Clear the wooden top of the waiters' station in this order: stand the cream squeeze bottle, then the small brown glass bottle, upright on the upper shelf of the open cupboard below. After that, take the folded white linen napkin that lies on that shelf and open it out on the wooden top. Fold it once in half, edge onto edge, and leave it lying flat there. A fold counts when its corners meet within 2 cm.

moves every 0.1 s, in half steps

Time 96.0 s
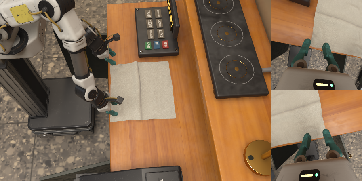C563 R480759361545589503507500400033e442644397 L476758422547588503506500400032e404652439

R497496503 L494496502
R499496502
hold
hold
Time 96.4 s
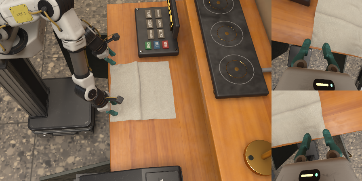C563 R480759361545589503507500400033e442644397 L476758422547588503506500400032e404652439

hold
R497524503499500502497 L501524498501500502497
R498550501499502504500 L505552494500502506500
R500562500 L506566492500502508500
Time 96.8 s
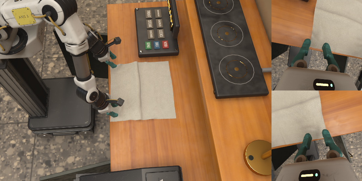C563 R480765361543590503506500400030e444648396 L477765421544590503506500400032e407657439

R500558500499502502500 L504560493500502506500
R496546501 L499548496
R494532502 L498532501
R497520503 L496520501
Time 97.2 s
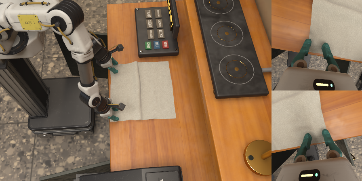C563 R480775361542591502505500400030e447657394 L477775420542591503505500400029e410665438

R497512503 L496514501
R492504502 L492506500
R486504502 L485504500
R481504499 L481504499
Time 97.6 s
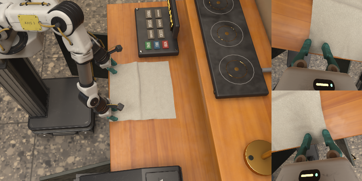C563 R479775361543590502505500400030e447658394 L476775420543590502505500400029e410666438

R479502500 L479502500
R485490500 L486490502
R492478502 L492478502
R499478502 L499478502
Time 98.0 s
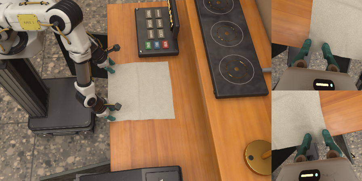C563 R476774360542591502505500400030e447656394 L474774420542590502505500400029e408664437

hold
R496496501
hold
hold
